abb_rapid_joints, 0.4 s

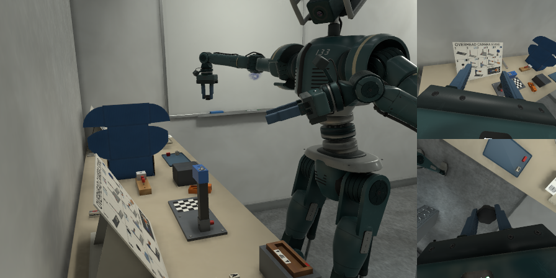R joints 74 98 -66 46 85 -97 88, 189 -790 346, -1 -2 -100, 63 -78 1, 36. L joints -15 55 27 133 -102 47 -9, 442 286 402, 81 -51 -30, -53 -85 0, 65. Torso joints 504. Base. Camera 855 960 526, -35 -91 -22, -93 36 -3
T_ROB_R: MoveAbsJ [74.0,98.5,-65.8,45.6,84.9,-97.0,88.4], vmax, fine, tool0;
T_ROB_R: g_MoveTo 35.8;
T_ROB_L: MoveAbsJ [-14.5,54.8,26.5,133.3,-102.1,46.7,-8.6], vmax, fine, tool0;
T_ROB_L: g_MoveTo 65.0;
Set_torso [504.4];
Set_base [0.0,0.0,0.0];

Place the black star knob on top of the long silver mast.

T_ROB_R: MoveAbsJ [74.0,98.1,-65.6,45.1,84.7,-97.1,88.2], vmax, fine, tool0;
T_ROB_R: g_MoveTo 23.9;
T_ROB_L: MoveAbsJ [-14.3,54.9,26.3,133.4,-102.4,46.6,-8.3], vmax, fine, tool0;
Set_base [6.2,35.4,-2.5];
